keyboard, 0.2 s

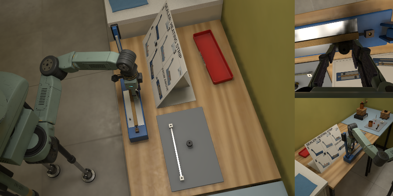R -203 1263 762, 0 100 0, 0 0 100, 40. Base. Camera 1351, -10 86 50, 99 12 0

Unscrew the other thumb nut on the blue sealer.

> a1 w1 x40
